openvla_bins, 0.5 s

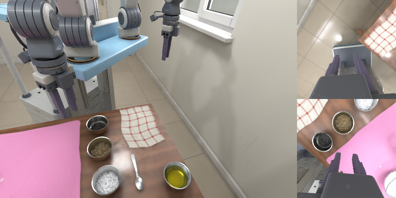R -238 35 437, -7 78 62, -45 53 -72, 26. L 81 -204 693, -7 78 62, -45 53 -72, 31. Camera 1276, 7 -78 -62

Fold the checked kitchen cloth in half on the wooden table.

186 130 139 127 182 167 84 58 168 105 126 182 166 80
